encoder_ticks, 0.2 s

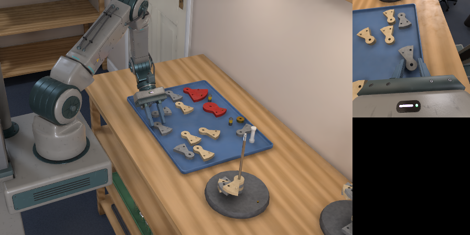R joints -28 56 14 103 -49 68 -12, 448 154 26, -1 -71 -70, -100 2 0, 35. Torso joints 555. Base. Camera -186 -1152 1024, 40 73 -56, 89 -46 3
1733,2685,2210,3218,1492,2824,1915,35,555,0,0,2048

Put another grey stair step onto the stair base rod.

1732,2690,2209,3215,1490,2822,1917,35,555,0,0,2048
